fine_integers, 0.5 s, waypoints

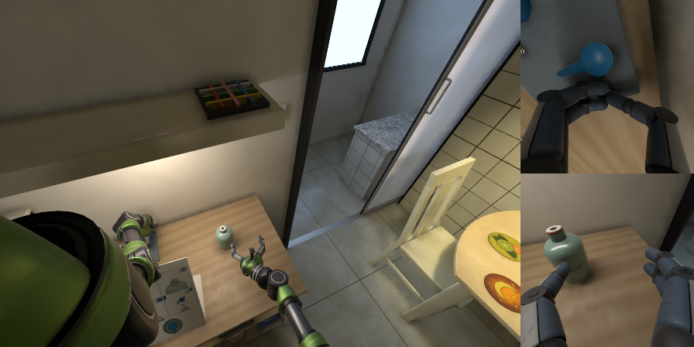R 498 243 107, 79 54 -31, 56 -83 0, 105, tips 0 -62 146, 12 61 147, -12 61 147. L 391 701 14, -7 -2 -100, 94 32 -7, 0, tips 0 7 129, 12 -8 132, -12 -6 130. Base. Camera 109 33 970, 66 25 -71, 36 -93 0
49764,24284,10701,-21934,-6761,-15932,10539,0,-6182,14576,1151,6067,14702,-1152,6067,14702,39134,70088,1418,-17984,-25180,840,0,0,743,12931,1152,-779,13174,-1151,-578,13009,0,0,0

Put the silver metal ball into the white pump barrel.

49766,24254,10701,-21934,-6760,-15931,10573,0,-6206,14571,1152,6149,14667,-1152,6149,14667,40463,65735,12841,-22419,-21311,727,0,0,631,12891,1152,-489,13018,-1152,-652,12988,-16,-7,-2
